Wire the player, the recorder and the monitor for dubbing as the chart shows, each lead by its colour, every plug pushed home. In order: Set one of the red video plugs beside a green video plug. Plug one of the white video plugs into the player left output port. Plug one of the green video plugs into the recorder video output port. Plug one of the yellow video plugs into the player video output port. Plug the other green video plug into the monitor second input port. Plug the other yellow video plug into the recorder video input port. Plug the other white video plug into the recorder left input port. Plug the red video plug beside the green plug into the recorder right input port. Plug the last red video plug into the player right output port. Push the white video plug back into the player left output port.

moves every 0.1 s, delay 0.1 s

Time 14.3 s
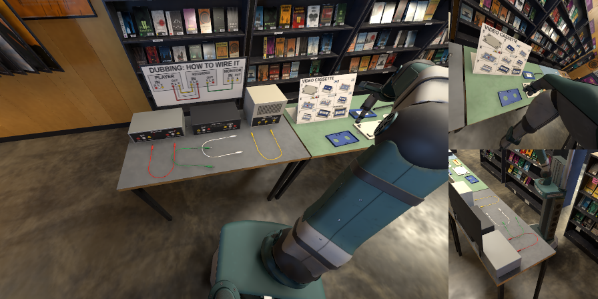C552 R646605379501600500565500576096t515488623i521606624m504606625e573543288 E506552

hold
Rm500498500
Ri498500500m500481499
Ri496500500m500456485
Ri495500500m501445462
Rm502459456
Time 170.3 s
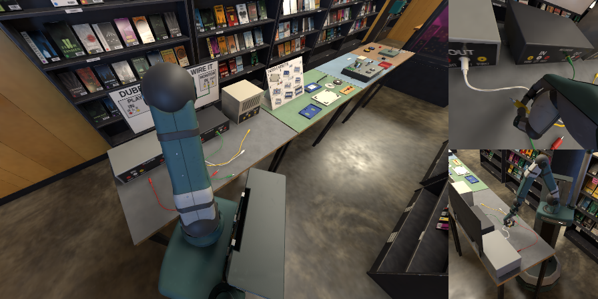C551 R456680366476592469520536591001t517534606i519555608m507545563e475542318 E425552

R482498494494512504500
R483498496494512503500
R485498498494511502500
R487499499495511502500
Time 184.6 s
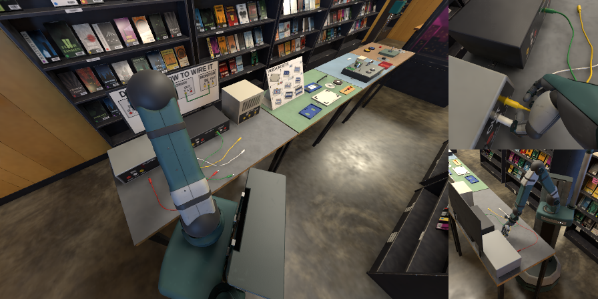C551 R430682376429569511565559547014t517526606i517568608m506543574e464548324 E425552

R503482497499494497500
R499486496501493497500
R496489495501492497500
R494491495501492498500
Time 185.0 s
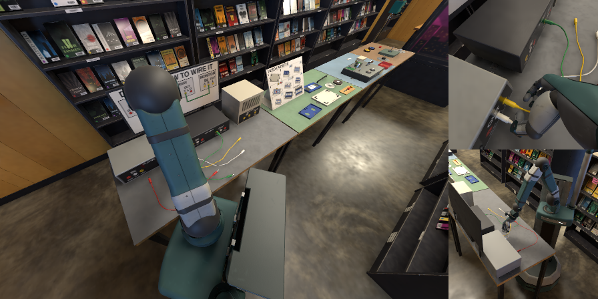C551 R432675374431572505564557551014t517526606i517568608m506543574e467543317 E425552

R493491495502492498500
R492491494502491498500
R492492494502490498500
R491492493502490498500
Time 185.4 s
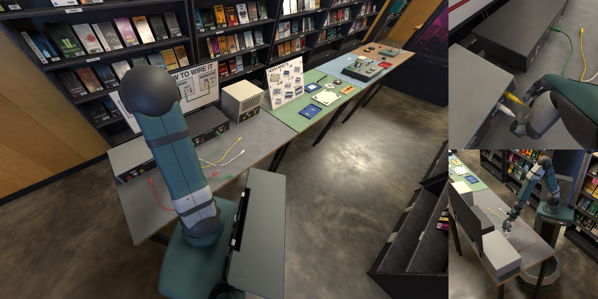C551 R430672372433575499559554560014t517526606i517568608m506543574e468541313 E425552

R490493493502490498500
R489493493502490498500
R489493493502489497500
R488494491502488497500
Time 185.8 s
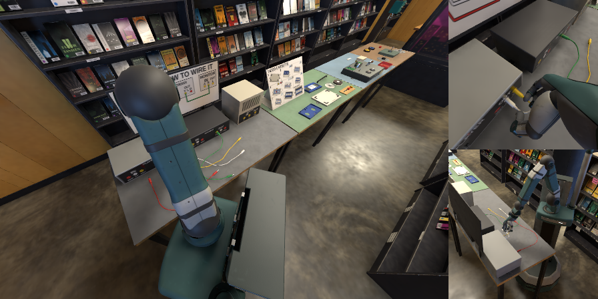C551 R426669369437577492552550570014t517526606i517568608m506543574e469540310 E425552

R486494490503488498500
R485495490503487498500
R485495489503486497500
R485496489503486497500
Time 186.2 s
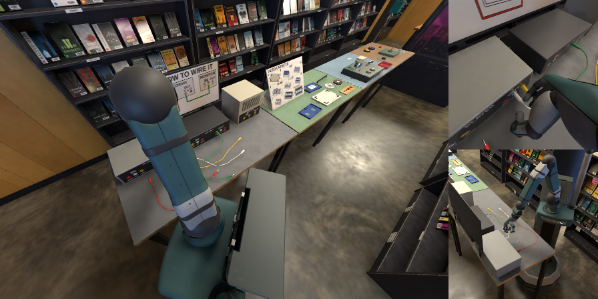C551 R421666365442580485541545579014t517526606i517568608m506543574e468539307 E425552

R484497487503486498500
R482499485503486498500
R481500483504485498500
R480500482504484498500
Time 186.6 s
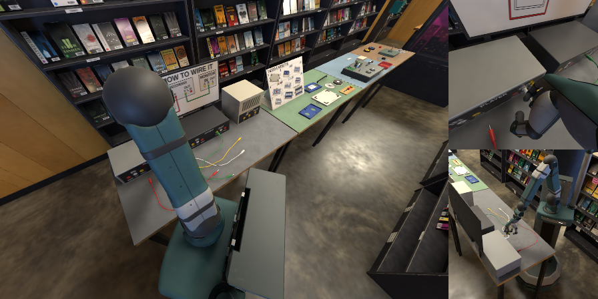C551 R416665360449583477526540588014t517526606i517568608m506543574e467539305 E425552

R479499480504483497500
R478499477504483498500
R477499475504483498500
R475498474504482498500
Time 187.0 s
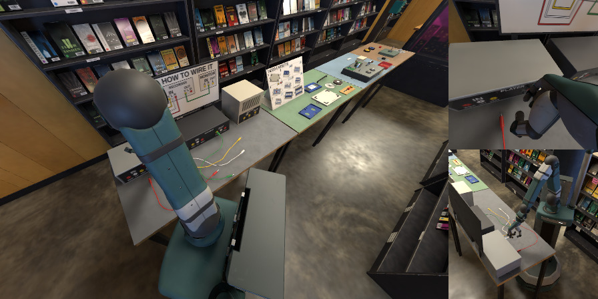C551 R409665353457586472508535593014t517526606i517568608m506543574e465539303 E425552

R474498473504482498500
R474499472504482498500
R474500470504481498500
R474500469504481499500
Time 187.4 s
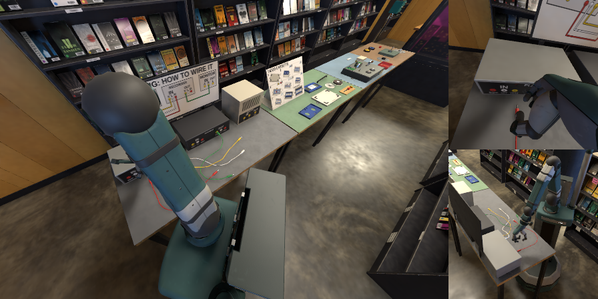C551 R399665342469589467482529594014t517526606i517568608m506543574e463539300 E425552

R475500467504481499500
R475500466505481499500
R474499466505480499500
R474499465505480500500
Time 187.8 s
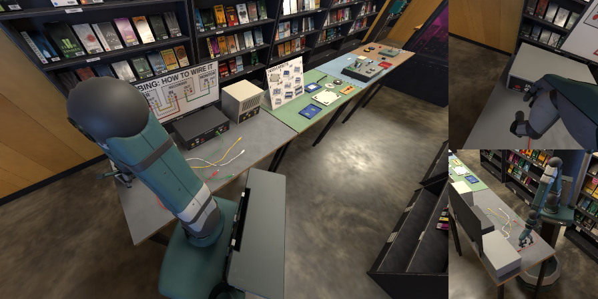C551 R390665330480592466457523587014t517526606i517568608m506543574e459539297 E425552

R476499465505481500500
R478499465505481500500
R479500465505481500500
R481501465505481500500
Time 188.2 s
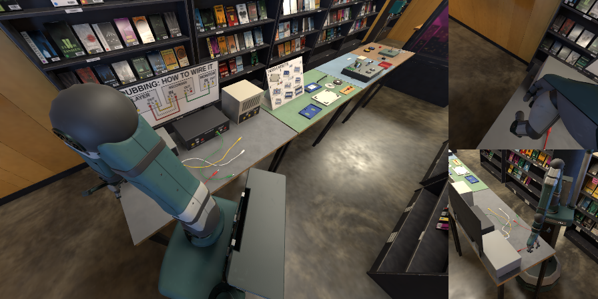C551 R381665317490594469435517574014t517526606i517568608m506543574e455540294 E425552

R483501466505482500500
R485500466505482500500
R487499465505482501500
R489499464505482501500
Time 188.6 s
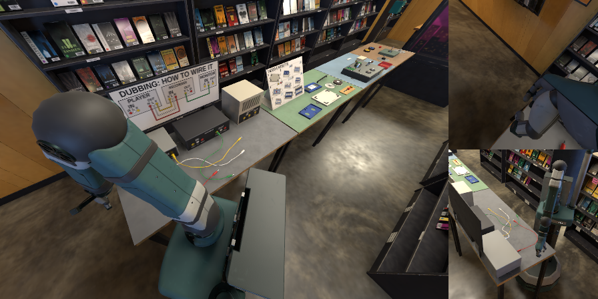C551 R375665306497597474420513558014t517526606i517568608m506543574e452541291 E425552

R491499465505482501500
R492500465505483501500
R493500465505484501500
R495499465505484501500
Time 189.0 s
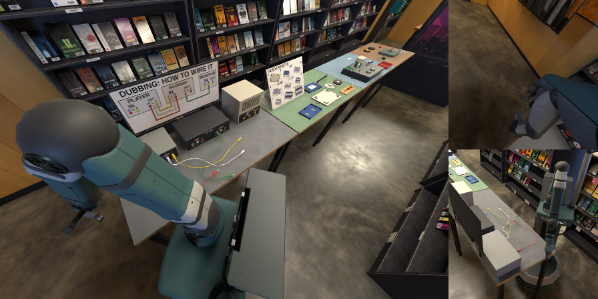C551 R370665291502599483406508534014t517526606i517568608m506543574e450541287 E425552

R497499466505484501500
R498499467504485501500
R498499468504486501500
R498499469504486502500
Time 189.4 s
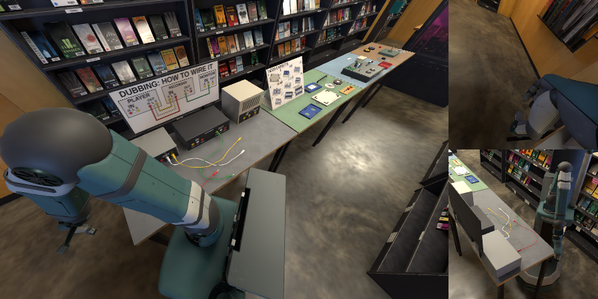C551 R369665278504600491401505513014t517526606i517568608m506543574e449541283 E425552

R498499469504487502500
R500499470503487502500
R502499472503488501500
R503499473503488501500
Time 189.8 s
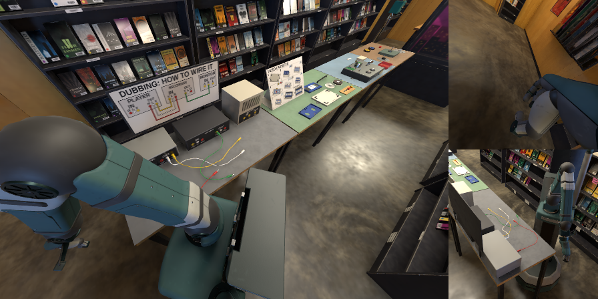C551 R368665267503600497400502494014t517526606i517568608m506543574e449542279 E425552

R502499474503489501500
R502499475503489502500
R503499476503490502500
R503500477502490502500
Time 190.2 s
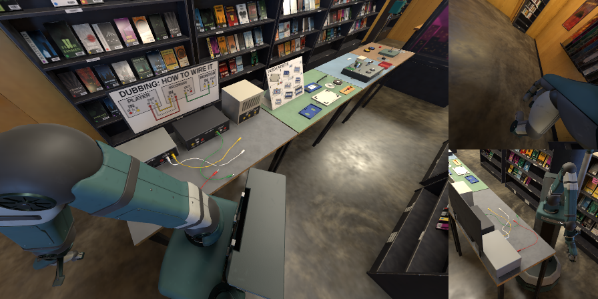C551 R369664257501600503403501478014t517526606i517568608m506543574e449542276 E425552

R503500478502491501500
R503500479502491501500
R504499480502491501500
R505499481502492502500
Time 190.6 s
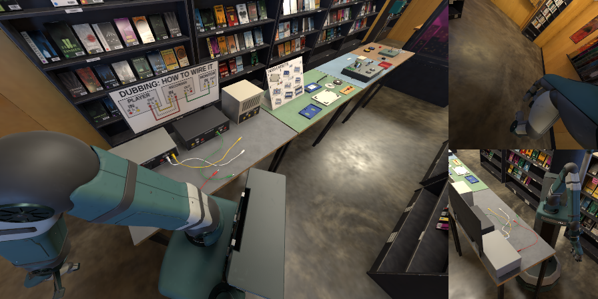C551 R370664249498600507406501465014t517526606i517568608m506543574e449542273 E425552

R505500482502492502500
R504500482502492501500
R503499482502492501500
R503499482502493501500
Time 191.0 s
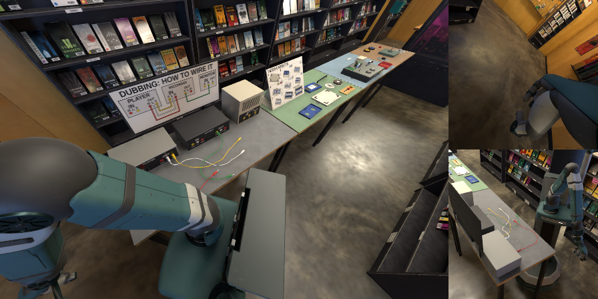C551 R371664242495599509410500455014t517526606i517568608m506543574e450542271 E425552

R504500484502493501500
R503501490501496501500
hold
R501500499
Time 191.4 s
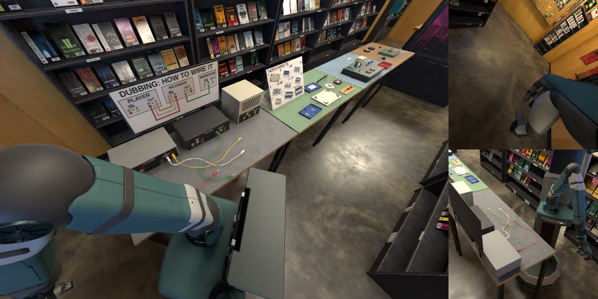C551 R372664236492599512416500446014t517526606i517568608m506543574e450542269 E425552

hold
B500500499
B499500497
B498500491
B496500485
